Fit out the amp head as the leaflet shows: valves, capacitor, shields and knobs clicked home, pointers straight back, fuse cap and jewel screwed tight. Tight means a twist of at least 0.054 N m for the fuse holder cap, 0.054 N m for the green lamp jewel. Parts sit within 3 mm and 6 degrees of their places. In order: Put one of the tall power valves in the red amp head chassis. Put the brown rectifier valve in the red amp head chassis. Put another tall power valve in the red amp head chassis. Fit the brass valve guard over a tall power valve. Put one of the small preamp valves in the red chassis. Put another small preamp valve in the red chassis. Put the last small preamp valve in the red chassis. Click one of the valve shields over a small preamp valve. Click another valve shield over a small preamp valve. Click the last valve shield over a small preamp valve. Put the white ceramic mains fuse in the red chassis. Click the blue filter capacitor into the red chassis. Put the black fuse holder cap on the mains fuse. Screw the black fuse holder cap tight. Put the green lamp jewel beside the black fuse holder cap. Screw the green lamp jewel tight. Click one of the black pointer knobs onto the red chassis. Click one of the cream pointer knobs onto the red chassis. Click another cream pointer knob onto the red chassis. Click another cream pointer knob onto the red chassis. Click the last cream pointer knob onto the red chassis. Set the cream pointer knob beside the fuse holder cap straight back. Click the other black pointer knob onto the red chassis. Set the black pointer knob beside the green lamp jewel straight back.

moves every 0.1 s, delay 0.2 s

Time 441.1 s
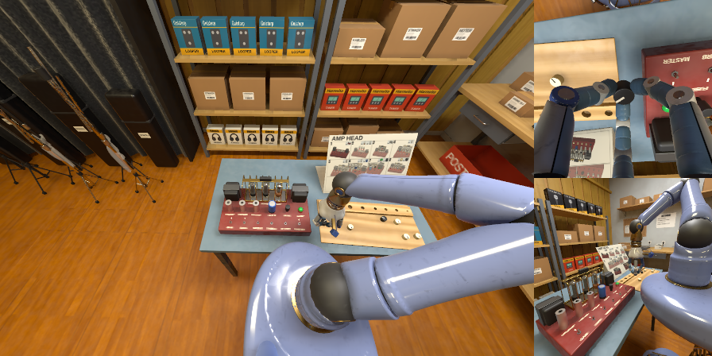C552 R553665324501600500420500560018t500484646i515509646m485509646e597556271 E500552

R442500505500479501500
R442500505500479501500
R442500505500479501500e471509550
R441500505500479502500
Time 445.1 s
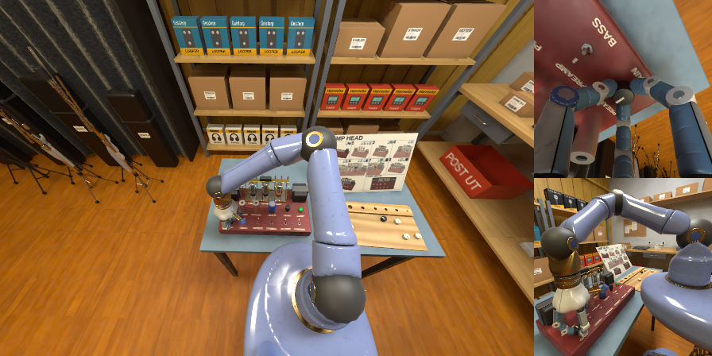C552 R460680331499600500406499465018t500484646i515509646m485510646e532578337 E500552

R501498500e501498499
R501497500e500497498
hold
hold
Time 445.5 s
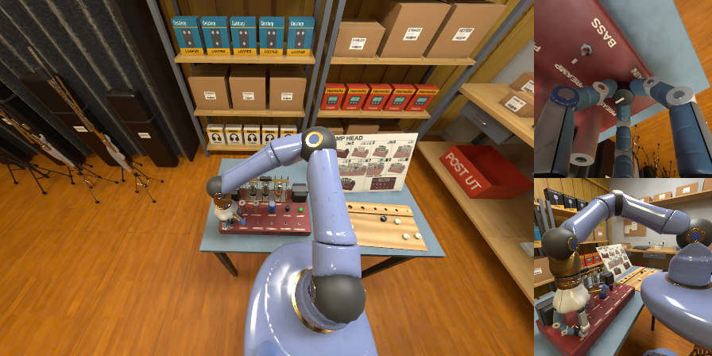C552 R460680331499600500406499465018t500484646i515509646m485510646e532579337 E500552

hold
hold
R500498500
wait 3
Rt500510495m511492494
hold
hold
Rt500505498i494496497m506496498
R501499500t500501500i499500500m501500500
Rt500499500i501501500m499501500
R501498500t500498500i501501500
R500495500t500498499i502501499m498501499
R500491499t500497499m498501499
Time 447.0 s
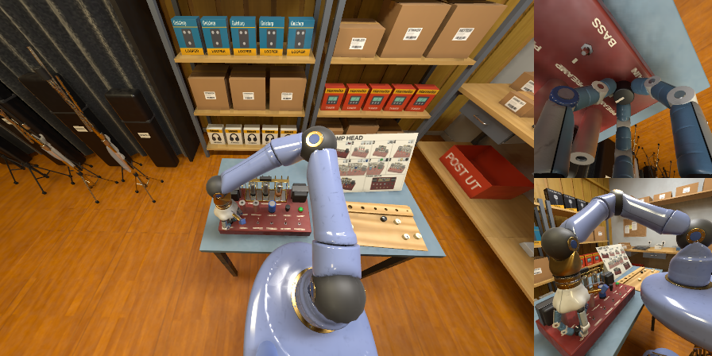C552 R460680331499600500406499465022t500482647i516510646m483511646e532578337 E500552

R502484499500501500500t500493500i505502500m494503500
R507477500500503500500m496502501
R520473500500508500500
R535474500500513500500e535476485
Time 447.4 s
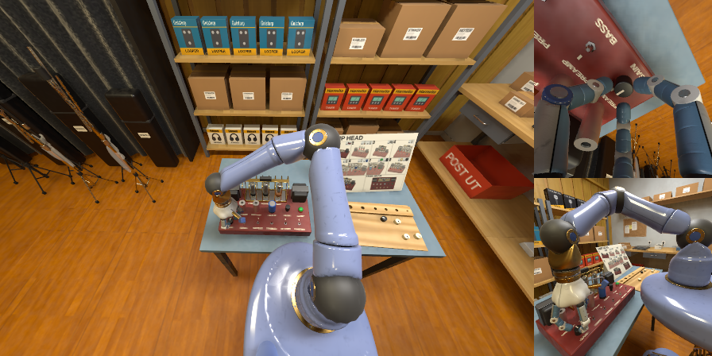C552 R461675331499600500406499466031t500477646i520512646m479513646e533576336 E500552

R546480500499516500500e543477482
R551487499499518500500e545479478
R554492499499521499500e545480474
R554495499499522499500e542483472
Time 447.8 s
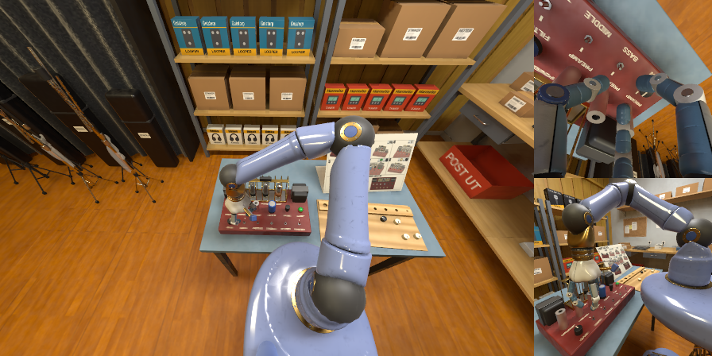C552 R476665331499600500401499485035t500474646i522512646m478513646e546566330 E500552

R555498500499523499500e540484469
R555499500500524499500e537485466
R555499500500525499500e535486463
R555500499499525499500e532488461
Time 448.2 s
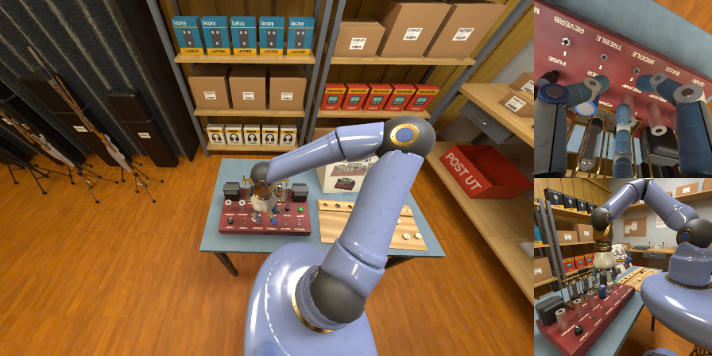C552 R499663331499600500402499518035t500474646i522512646m478513646e565558317 E500552

R555500499499526499500e528490460
R555500499500526499500e524491460
R555500500500526499500
R554500500500526499500
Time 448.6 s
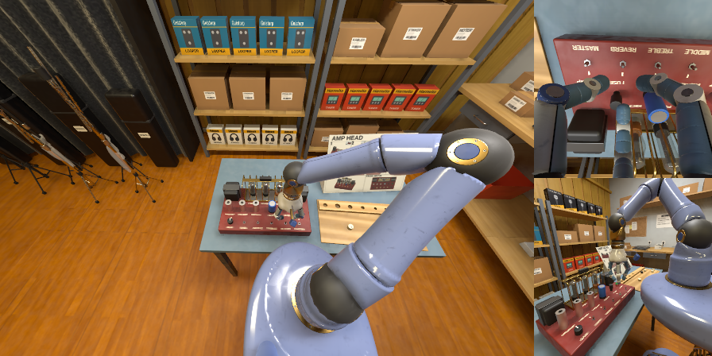C552 R523663331499600500415499553035t500474646i522512646m478513646e579553300 E500552

R553500499500525499500
R554500499500525499500e513498466
R554500500500525499500
R554501500500524499500
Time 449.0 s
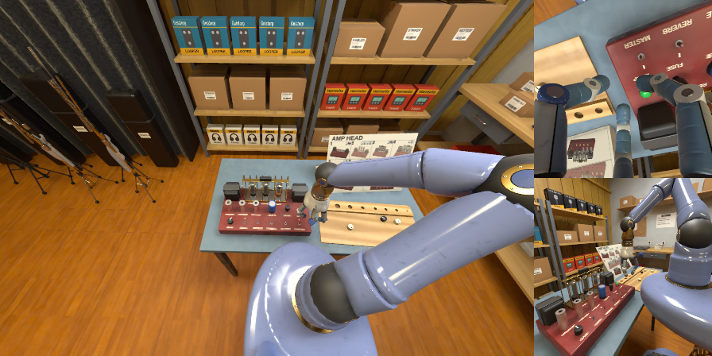C552 R546663330499600500441499581035t500474646i522512646m478513646e587550283 E500552

R554503500500523499500
R554505500500522499500e510506482
R554510500500521499500e513510487
R551514500500519499500e513512494
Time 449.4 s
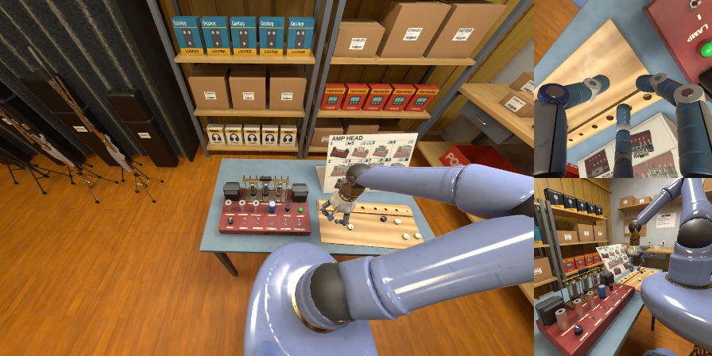C552 R569664330499600500474499596035t500474646i522512646m478513646e591550271 E500552

R544521500500517499500e514514501
R535527500500514499500e515516507
R522528501500510499500e512515511
R511524501500506499500e509512512
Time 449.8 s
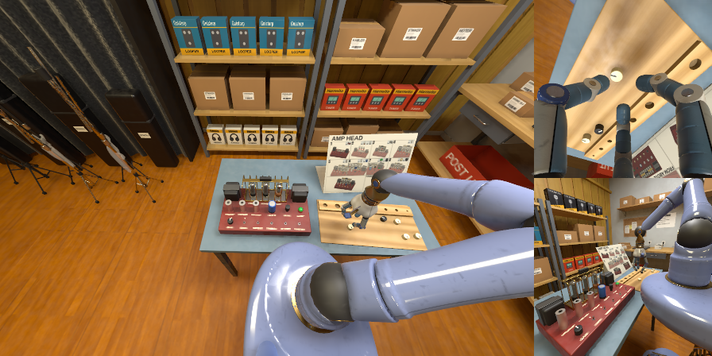C552 R589672330499600500501500600035t500474646i522512646m478513646e598556267 E500552

R503513501e504506508
R501505501500501499500e501502504
hold
hold
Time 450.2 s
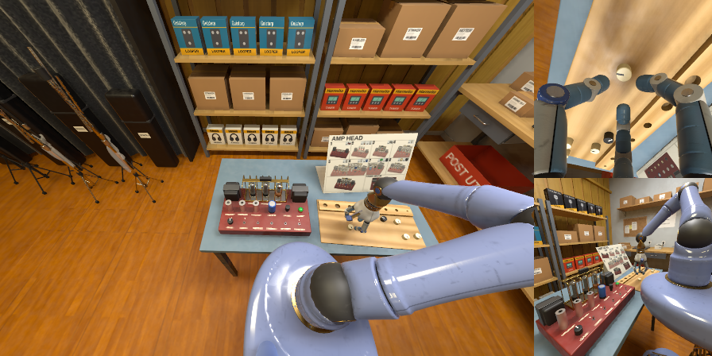C552 R594680330499600500509500600035t500474646i522512646m478513646e602561271 E500552

hold
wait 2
R499499501
hold
hold
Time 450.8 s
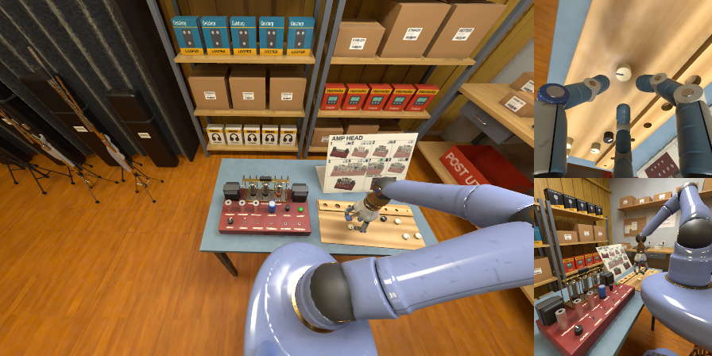C552 R594680330500600500509500600035t500474646i522512646m478513646e602561271 E500552

hold
R500509499
R500519499
R501524500
R501523500
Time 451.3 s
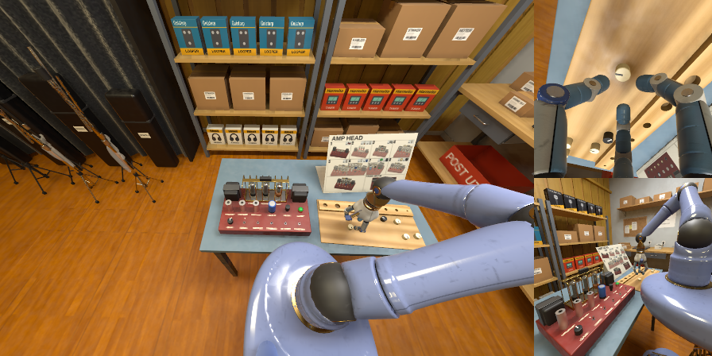C552 R594681330500600500509500600035t500474646i522512646m478513646e603562272 E500552

R500519499
R499514499e506510505
R499507500
R500502500
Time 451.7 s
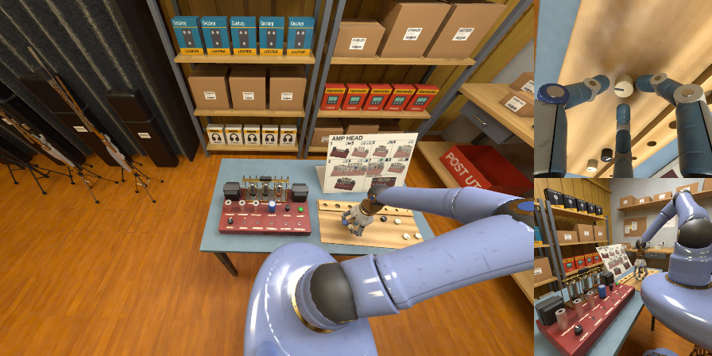C552 R594691330500600500509500600035t500474646i522512646m478513646e605567277 E500552

R500500500
hold
Rt500502500i498499500m502498500
Rt500505500i496498500m504497500
hold
Rt500505500i496498500m504497500
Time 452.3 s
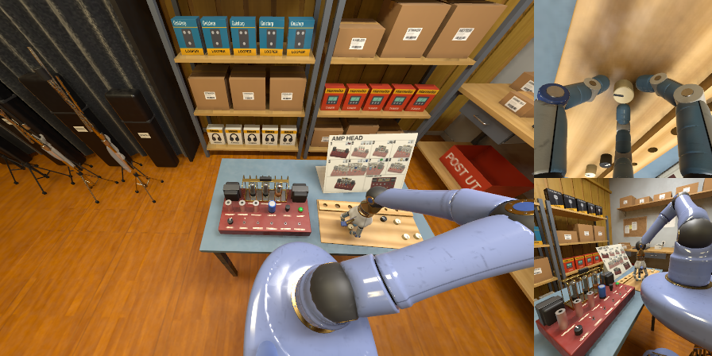C552 R594693330500600500509500600034t500475646i522512646m478513647e607569277 E500552

Rt500505500i496498500m504498500
Rt500505500i496498500m504498500
Rt500505500i496498500m505498500
Rt500503499i496497498m505497498
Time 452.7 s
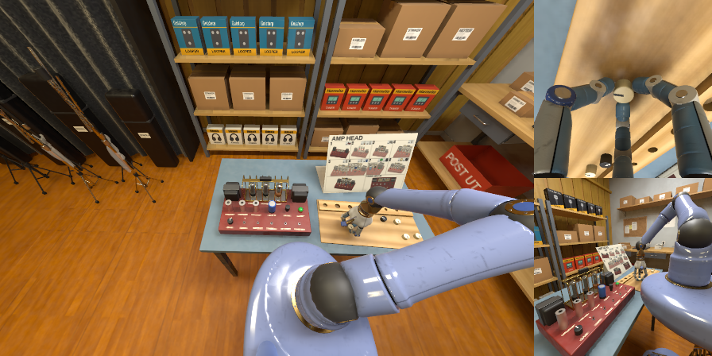C552 R594693330500600500509500600023t500481647i517510646m483510647e606569277 E500552

Rt500507496i491494495m510494494
Rt500510494i486492492m514491491
Rm513492492
hold
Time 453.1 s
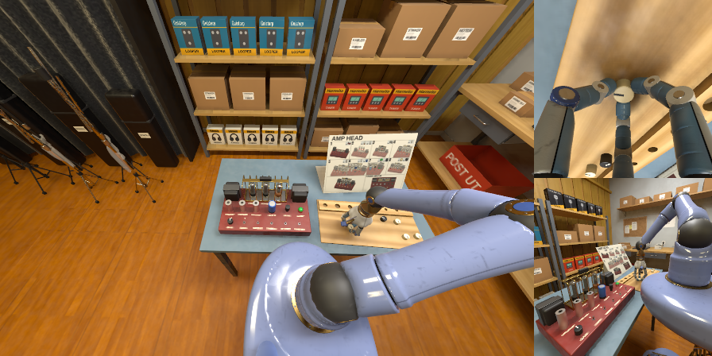C552 R594693330500600500509500600019t500483647i516509647m485509647e607569277 E500552

hold
R499487500500497500500i487494493m512492493
R497474500500493500500
R490463500500486500500
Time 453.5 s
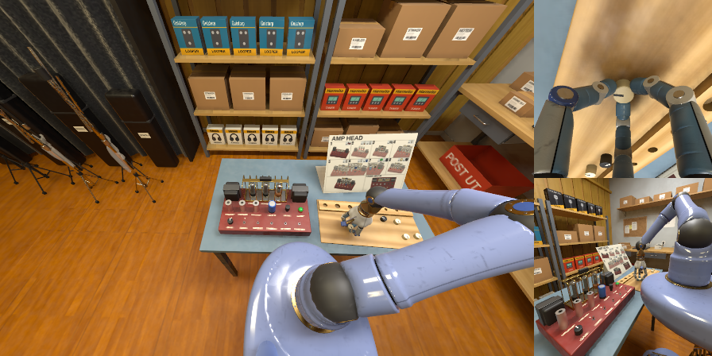C552 R594693330500600500509500600018t500483646i516508646m485509646e606569277 E500552

R482458501500479500500e486479481
R470460501500474501500
R460466500500470501500
R453474501499467500500e489488501
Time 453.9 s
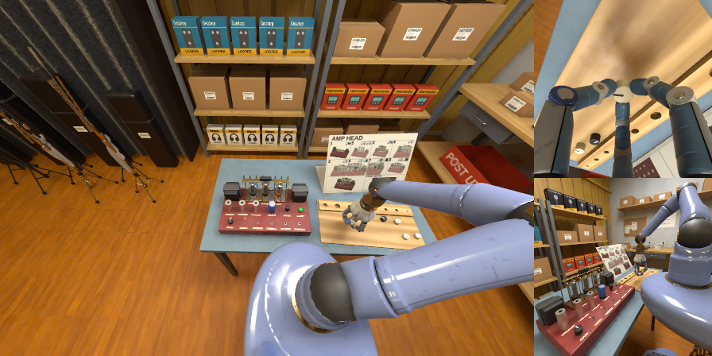C552 R590678330500600500489500599018t500483646i515509646m485508646e601560271 E500552

R448482501499464500500e494495508
R446489501499463501500e497499516
R444494501499462501500e498502523
R445497501500462501500e499506529
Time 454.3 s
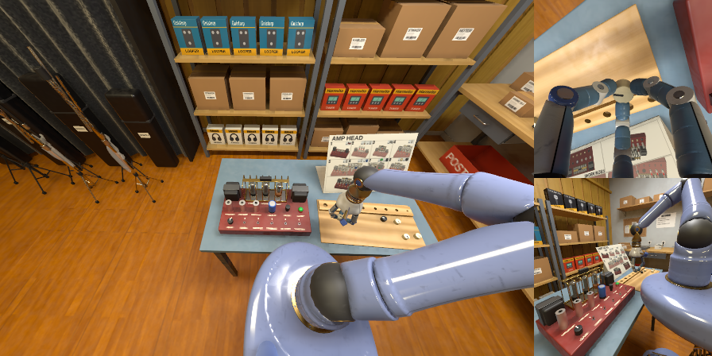C552 R571666330501600500445500583018t500483646i515509646m485508646e596554271 E500552

R446499501500461501500
R447500500499461501500
R447500501499461501500
R447500501500461501500e488512542
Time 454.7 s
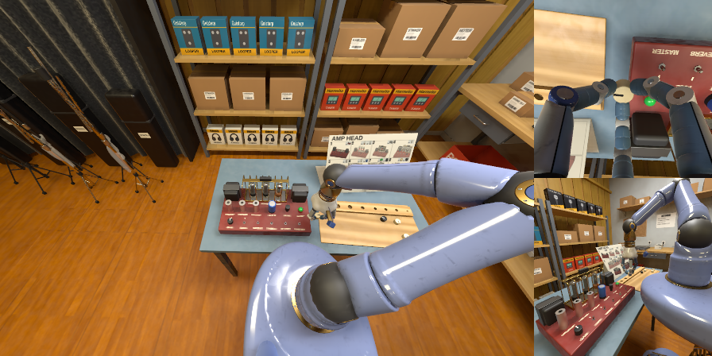C552 R548665330501600500409501541018t500483646i515509646m484508646e594556283 E500552

R447500500500462501500e484514544
R446500500500462501500e478514546
R445500501500462501500e472514545
R444501501499463501500i489493494m513493493e467515544
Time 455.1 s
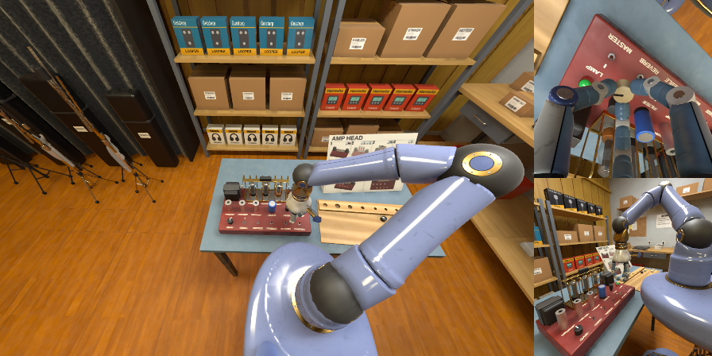C552 R525665330501600500401501484018t500483646i515509646m484508646e587560301 E500552

R445501500499465501500e463516541
R444502500500467501500e459517538
R446505500501469501500e457518533
R450508500500473501500e457518528
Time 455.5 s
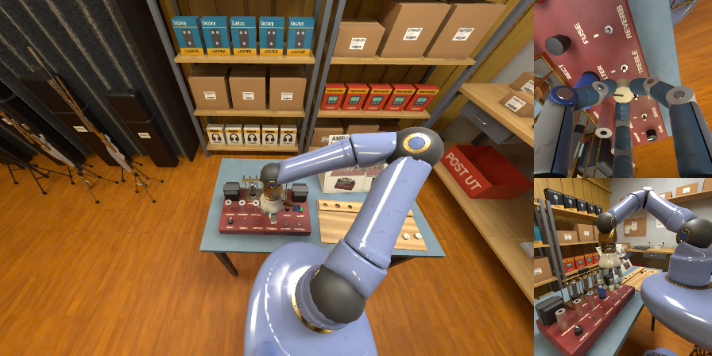C552 R501665331501600499424500435018t500483646i515508646m485509646e573566321 E500552

R455511501500478501500e459518523
R469515501501485501500e470516517
R482516500501492501500
R493510500501497501500
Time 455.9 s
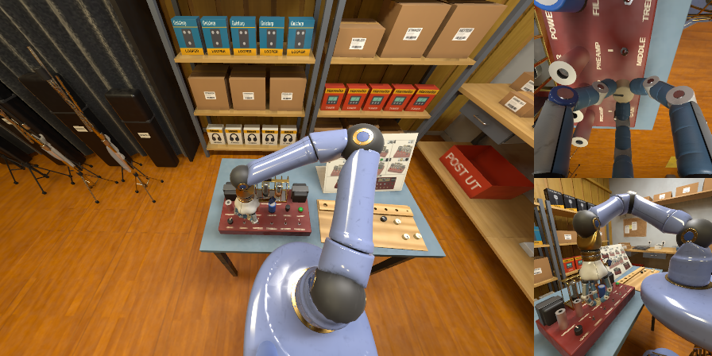C552 R480669331501600499456499410018t500483646i515508646m485509646e554574333 E500552

hold
R500500500
hold
hold
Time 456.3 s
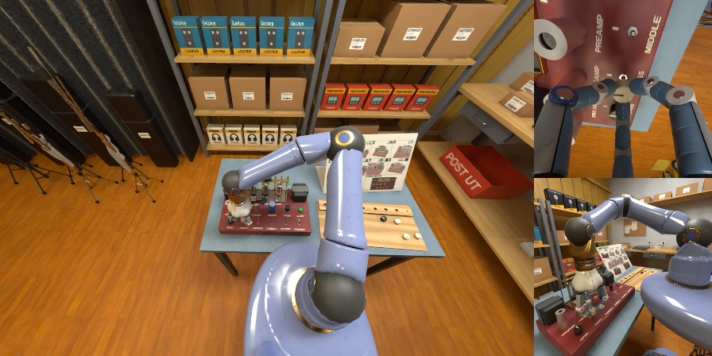C552 R475673331501600500464500407018t500483646i515508646m485509646e549578336 E500552

hold
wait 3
R501501500499500500500
R501503500498500499500
R500505500497500499500
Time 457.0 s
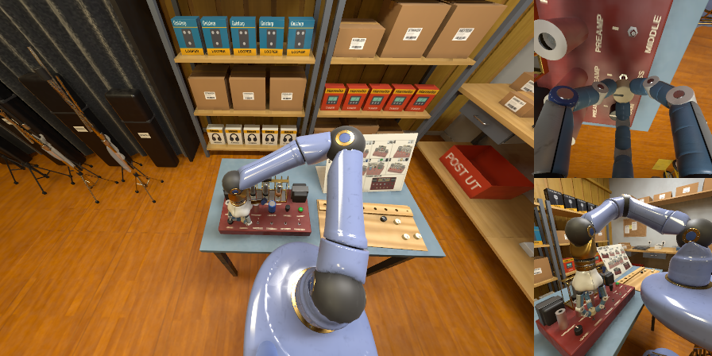C552 R475673331500600500464500407018t500483646i515508646m485509646e549578336 E500552

R500506499497500499500
R501505499498500499500
R500504501
R499504502
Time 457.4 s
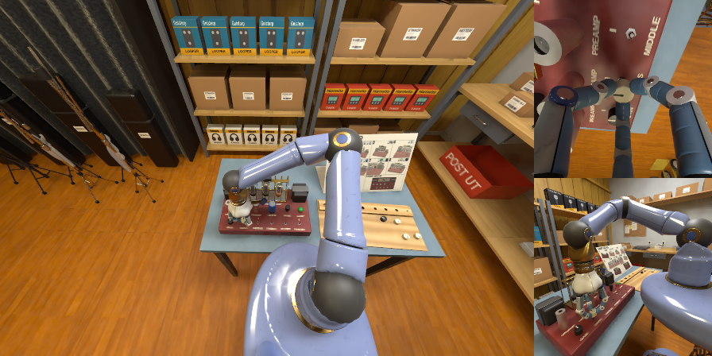C552 R475675331502600496463497407018t500483646i515508646m485509646e548580337 E500552

R499504502
R500504501i488495494
R501504500
R501505500
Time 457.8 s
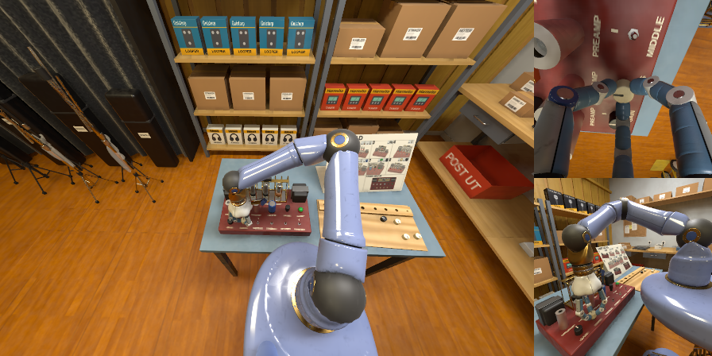C552 R475677331502600496463497407018t500483646i515508646m485509646e548581338 E500552

R500505500
R500505500
R500505500
R500506500
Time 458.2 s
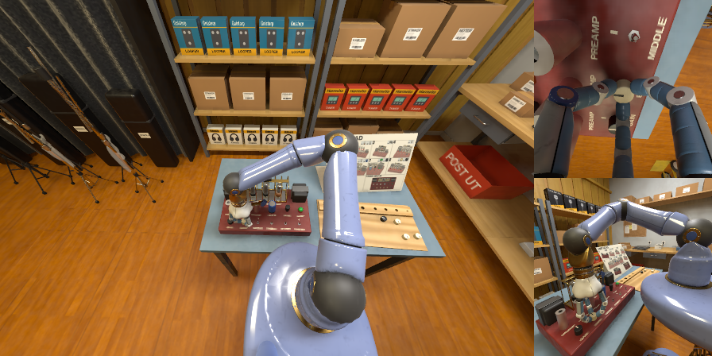C552 R475679331502600496463497407018t500484646i515509646m485509646e547582338 E500552

R500499500
R500497500
hold
hold
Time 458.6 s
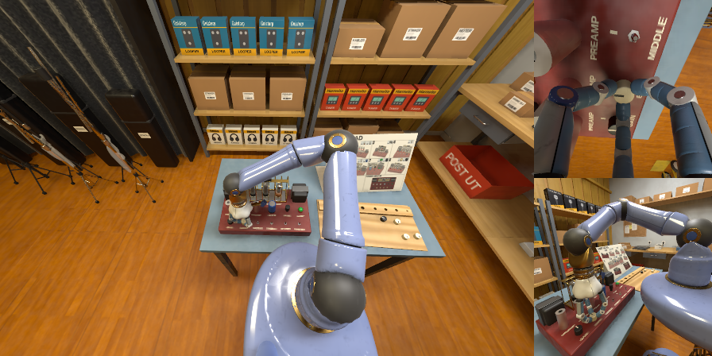C552 R475679331502600496463497407018t500484645i515510646m484509646e547582338 E500552

hold
hold
R500498500i488493494m513491493
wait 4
Rt500504498i494496497m507496497
R500499500t500499500i499500500m501500500
Ri501501500m499500500
R500498500t500499500i501501500m499501500
R500496500t500498500i502501500m498501500
R501491500t500497500m498501500
R501482500t500494500i504502500m496502500
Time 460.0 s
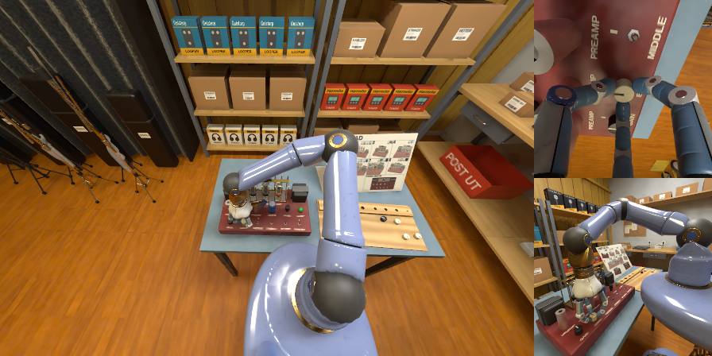C552 R475679331502600496463497407023t500482646i517510646m483510647e547581338 E500552

R503474500500501500500i504502500m496502500
R517471499500505500500t500496500m497502500e522483487
R534473498500510500500i502501500e537481481
R548480497500514500500e547481475
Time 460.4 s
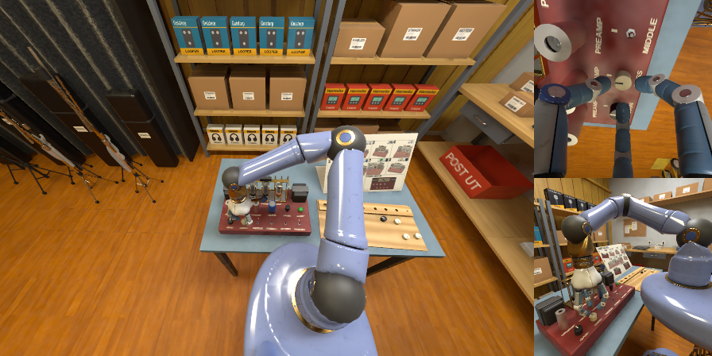C552 R476670331502600496462497407032t500476646i521512646m479512647e549577336 E500552

R554489496499517500500t500499501e550484470
R557495496499519499500e551487466
R559497496500520499500e549489461
R559499497500522499500
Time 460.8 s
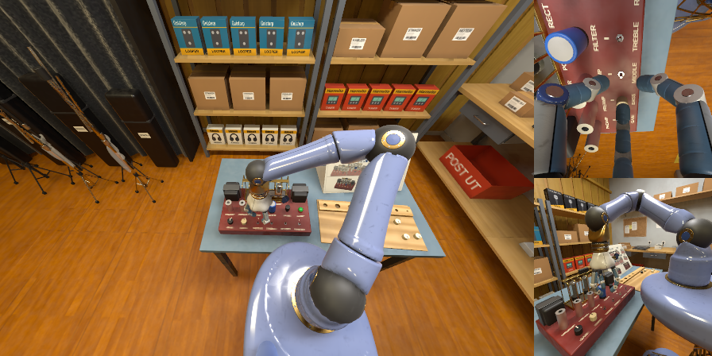C552 R496663330500600496443497418035t500474647i522513646m478513647e568569325 E500552

R559500496499523500500
R558500496499524499500e538494450
R558500496500525499500e533496448
R558500496500525499500e528497446
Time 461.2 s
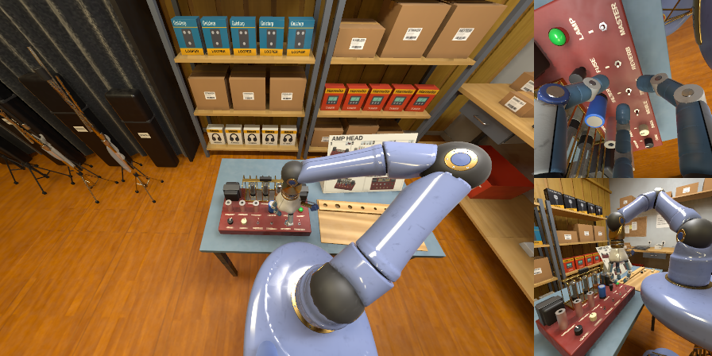C552 R521662328499600496420497440036t500474647i522513646m478513647e588565306 E500552

R557500496500525499500e522497447
R558500497500527499500e516498448
R559500497500528499500e511498450
R558500496500527498500e507499455
